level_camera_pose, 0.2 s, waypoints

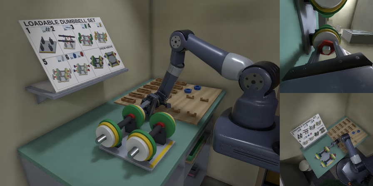R -15 432 841, -56 0 -83, 27 -95 -18, 46. Base. Camera 517, -1 37 93, 100 3 0
R496608460444500417527405482046 B500500500

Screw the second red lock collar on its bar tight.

R496608460443500418527406481061
